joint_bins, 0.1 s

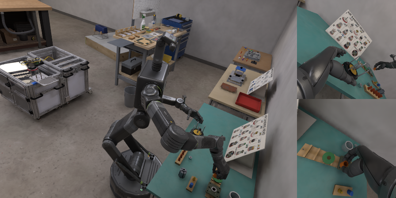R joints 100 63 -119 104 -125 62 -95, 485 -371 928, -9 5 -99, 86 -49 -10, 14, tips 15 31 124, 24 59 125, 5 60 125, -10 42 56, -22 41 51. L joints -20 13 1 111 96 -38 3, 362 111 903, 19 -98 -9, -98 -19 0, 96, tips 15 12 123, 21 -106 124, 4 -106 125, -13 -107 122, -28 -104 102. Torso joints 346. Base. Camera 105 -1127 1840, -9 82 -56, 97 21 14

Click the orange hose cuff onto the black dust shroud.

129 122 129 137 127 128 125 0 128 128 128 128 128 128 128 128 128 128 128 128 128 128 128 128 128 128 128 128 128 128 255 128 128 128 128 128 128 128 128 128 128 128 128 128 128 128 128 128 128 128
